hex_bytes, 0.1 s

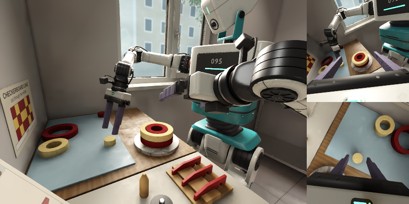R -181 277 558, -21 95 -22, -72 0 69, 70. L 95 107 413, -27 38 88, 96 19 22, 128. Base. Camera 1209, 1 26 96, 100 -2 0

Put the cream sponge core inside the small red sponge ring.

7F27F9828800800800733800800800800800800000800800800
